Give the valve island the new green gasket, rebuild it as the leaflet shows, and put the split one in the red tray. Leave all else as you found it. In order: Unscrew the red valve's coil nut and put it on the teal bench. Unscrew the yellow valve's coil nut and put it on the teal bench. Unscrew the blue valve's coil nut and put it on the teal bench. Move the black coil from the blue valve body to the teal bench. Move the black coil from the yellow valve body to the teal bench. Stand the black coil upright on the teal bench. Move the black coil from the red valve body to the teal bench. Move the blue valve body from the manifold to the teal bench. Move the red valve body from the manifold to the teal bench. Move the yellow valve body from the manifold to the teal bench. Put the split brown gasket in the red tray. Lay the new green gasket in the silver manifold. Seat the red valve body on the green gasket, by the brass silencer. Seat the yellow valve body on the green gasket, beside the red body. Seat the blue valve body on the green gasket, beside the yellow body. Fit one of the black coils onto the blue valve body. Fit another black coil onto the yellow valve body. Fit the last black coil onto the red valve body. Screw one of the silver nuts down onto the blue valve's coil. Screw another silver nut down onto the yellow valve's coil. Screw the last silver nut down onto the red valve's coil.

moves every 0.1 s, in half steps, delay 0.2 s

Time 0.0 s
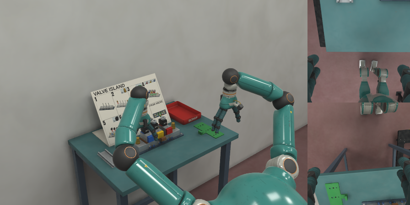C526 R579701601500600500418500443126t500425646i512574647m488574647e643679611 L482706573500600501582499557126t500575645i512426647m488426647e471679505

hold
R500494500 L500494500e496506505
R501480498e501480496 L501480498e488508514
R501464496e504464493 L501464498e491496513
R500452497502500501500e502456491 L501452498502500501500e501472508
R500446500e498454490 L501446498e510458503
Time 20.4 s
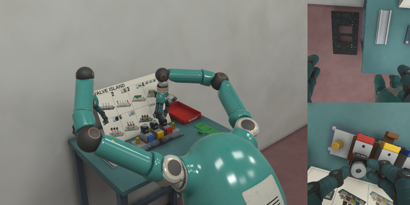C526 R507721660500600500439500421026t500478645i512521646m488520646e580675666 L428687579500600501579499561126t500575645i512426647m488426647e440664514

R500502500500610500500t500499500m500501500e504482493
R500500500500612500500
R500498500500612500500
R498500499500612500500
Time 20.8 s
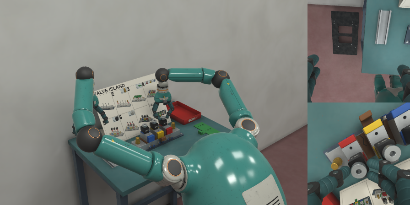C526 R507721660500600500400500503027t500477645i512522646m488521646e580671664 L428687579500600501579499561126t500575645i512426647m488426647e440664514

R500500500500612500500
R500500500500610500500
R501500498500610500500e503480490
R501502498500610500500
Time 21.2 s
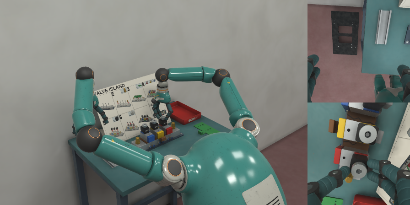C526 R507721660500600500435500576028t500477645i512522646m488521646e581669663 L428687579500600501579499561126t500575645i512426647m488426647e440664514

R500500500500612500500
R500500500500612500500e500480487
R500500500500612500500
R500500500500612500500e498498499
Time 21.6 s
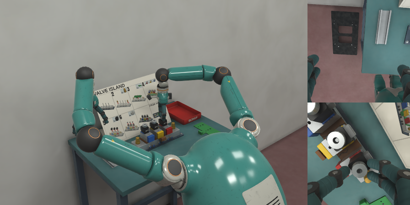C526 R507721660500600500502500600028t500477645i512522646m488521646e581666661 L428687579500600501579499561126t500575645i512426647m488426647e440664514

R500500500500602500500
R499500502500564500500
R500500500500524500500
hold
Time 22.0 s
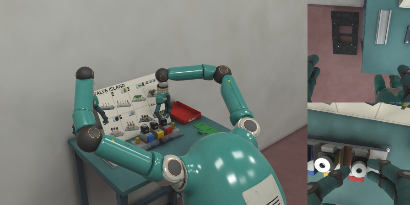C526 R507721660500600500573500569028t500477645i512522646m488521646e581664660 L428687579500600501579499561126t500575645i512426647m488426647e440664514

hold
R500500500500496500500t500503500i500496500m500497500
Rm500496500
R500500500500496500500t500504500i500496500
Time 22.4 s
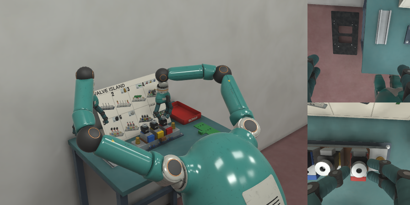C526 R507721660500600500574500567028t500477645i512522646m488521646e581664660 L428687579500600501579499561126t500575645i512426647m488426647e440664514

R500500500500494500500t500503500i500496500m500496500
R500500500500494500500t500504500i500496500m500496500
R500500500500494500500t500502499i500498499m500499499
R500500500500490500500t500507497i500494497m500496498
